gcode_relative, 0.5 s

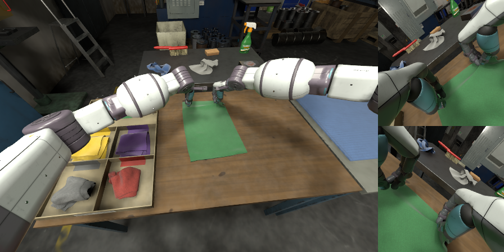R 855 -245 835, 0 0 -100, 99 17 0, 0, tips 22 57 149, 30 67 153, 6 67 152. L 836 -70 854, 0 0 -100, -98 18 0, 0, tips 21 -48 153, 30 -68 154, 6 -68 154. Base. Head -6 50. Camera 204 -8 1410, 63 -6 -77, -10 -100 0

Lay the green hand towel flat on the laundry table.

T1 G91 G1 X5.6 Y0.3 Z-1.8 A0.1 B0.8 C0.2 S8.4
T1 M100 (thumb) -2.6 -22.0 7.1
T1 M100 (index) 0.3 14.2 5.5
T1 M100 (middle) -0.1 7.7 3.5
T2 G91 G1 X8.5 Y0.6 Z0.3 A-0.4 B0.5 C0.0 S9.3
T2 M100 (thumb) -0.3 1.0 -0.2
T2 M100 (index) 0.1 -1.2 0.0
T2 M100 (middle) 0.1 -1.4 -0.1
